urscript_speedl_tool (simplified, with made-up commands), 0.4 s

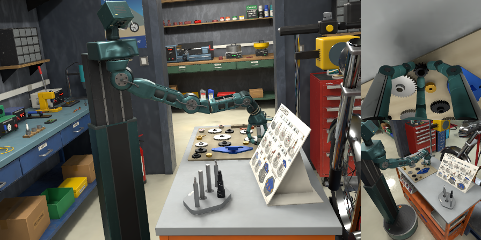R 344 608 1880, 0 100 0, -91 0 -43, 33, tips 0 -23 153, 21 12 153, -23 13 153. Base. Camera 633, -2 24 97, 100 9 0

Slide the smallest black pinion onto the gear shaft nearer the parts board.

speedl(in_tool([0.000, 0.000, 0.000, 0.00, 0.00, 0.00]), a=5)
rq_move(244)
set_thumb([0.000, 0.062, -0.028])
set_index([-0.068, -0.039, -0.043])
set_middle([0.070, -0.039, -0.046])
set_base([0.000, 0.000, 0.000])
